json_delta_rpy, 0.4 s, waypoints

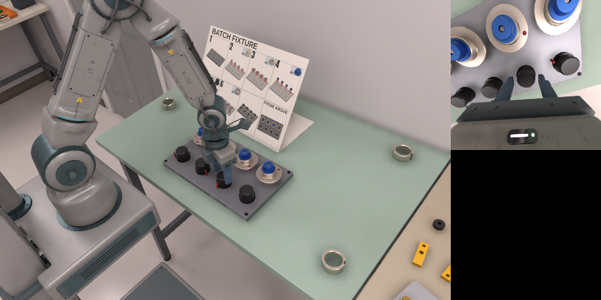R 389 -140 61, -1 1 -100, -25 -97 0, 52. Base. Camera -78 -729 850, 47 56 -68, 68 -72 -12

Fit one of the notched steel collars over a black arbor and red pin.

{"arm": {"position": {"x": -1.5, "y": -54.0, "z": 42.4}, "rotation": {"roll": 0.0, "pitch": 0.0, "yaw": -2.5}, "grip": 0.51}, "base": {"forward": 0.1, "left": 0.0, "turn_left": 0.0}}
